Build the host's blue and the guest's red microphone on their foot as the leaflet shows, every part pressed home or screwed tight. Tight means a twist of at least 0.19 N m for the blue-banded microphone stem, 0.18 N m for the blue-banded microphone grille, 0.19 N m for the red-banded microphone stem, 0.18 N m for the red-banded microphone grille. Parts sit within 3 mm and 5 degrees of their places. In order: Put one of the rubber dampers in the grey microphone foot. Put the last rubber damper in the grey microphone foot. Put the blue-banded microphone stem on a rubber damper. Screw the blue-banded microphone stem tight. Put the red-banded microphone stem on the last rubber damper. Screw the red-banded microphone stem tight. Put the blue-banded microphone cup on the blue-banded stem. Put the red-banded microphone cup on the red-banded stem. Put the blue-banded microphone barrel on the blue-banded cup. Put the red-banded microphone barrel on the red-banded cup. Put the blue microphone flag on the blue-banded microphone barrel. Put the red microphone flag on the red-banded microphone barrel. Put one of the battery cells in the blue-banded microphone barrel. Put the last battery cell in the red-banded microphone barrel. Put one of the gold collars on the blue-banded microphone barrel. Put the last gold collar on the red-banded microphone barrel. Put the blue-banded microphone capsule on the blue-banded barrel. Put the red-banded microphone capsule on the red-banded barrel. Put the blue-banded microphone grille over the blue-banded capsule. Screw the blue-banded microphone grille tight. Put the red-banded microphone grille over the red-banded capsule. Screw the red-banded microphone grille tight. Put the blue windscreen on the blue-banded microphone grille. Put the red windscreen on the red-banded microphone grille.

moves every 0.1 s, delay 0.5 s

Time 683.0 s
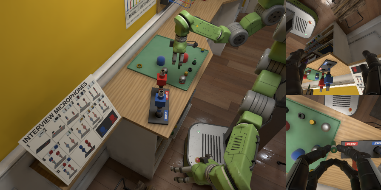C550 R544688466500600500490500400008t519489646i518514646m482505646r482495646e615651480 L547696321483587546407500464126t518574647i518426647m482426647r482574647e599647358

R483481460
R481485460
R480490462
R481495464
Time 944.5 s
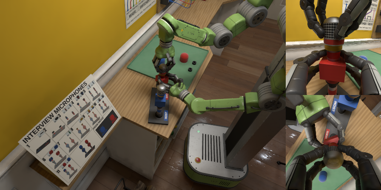C550 R524683448500600500402500482017t518484646i518517646m482518646r482483646e593648470 L525701448436499577577499564023t518519646i518480647m482469645r482532646e630662383

R501500500499512500500i504474487m504474488r504527487
R501500500499510501500i504474487m504474488r504527487
R501500500500506501500i504474487m504474488r504527487
Ri504474487m504474488r504527487
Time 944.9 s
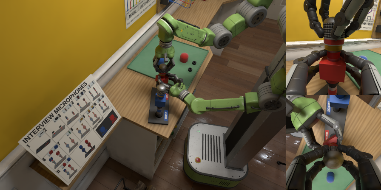C550 R524683448500600500400500500017t518484646i518517646m482518646r482483646e593649470 L525701448436499577577499564023t518519646i518480647m482469645r482532646e630662383

Ri504474487m504474488r504527487
Ri504474487m504474488r504527487
R501499500t499512495i503482492m503483493r503518492
Rt500503499i501496499m501496499r501505499
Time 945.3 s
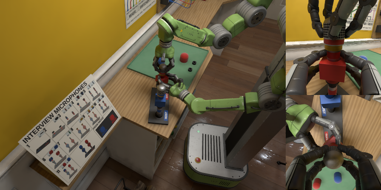C550 R524683448500600499401500516017t518484646i518517646m482518646r482483646e593650470 L525701448436499577577499564023t518519646i518480647m482469645r482532646e630662383

Rt500499500i500501500m500501500r500499500
Rt500499500i500501500m500501500r500499500
Rt500498500i500501500m500502500r500499500
Rt500498500i500502500m500502500r500499500 Lm500521495r500479494
Rt500493500i500508500m500507500r500494500
Rt499490500i500511500m500510500r500490500
Ri500509500m500508500r500490500
Rt500496500i500504500m500503500r500495500
R501499501500497500500r500499500
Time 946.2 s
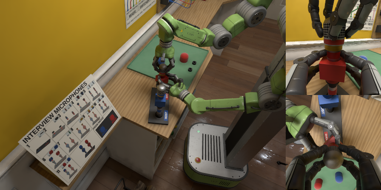C550 R524683448500600500401500517023t519481646i518519646m482521646r482480646e593650470 L525701448436499577577499564023t518519647i518480647m482469645r482532646e630662383

R501499501500489500500
R502500500500478500500r500501500e502493501
R502500500500466500500e504486501
R501499500500456500500
